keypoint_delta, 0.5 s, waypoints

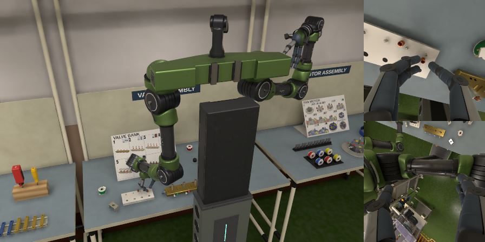R 527 446 1444, -42 85 -32, 63 53 57, 126, tips 0 -75 146, 12 74 147, -12 74 147. L -215 1239 1419, 0 100 0, 84 0 54, 16, tips 0 17 146, 12 -16 146, -12 -16 146. Base. Camera 2111, 0 48 88, 100 0 0

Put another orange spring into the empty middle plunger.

R500500500 L500516501t500500500i500500500m500501500 B500500500
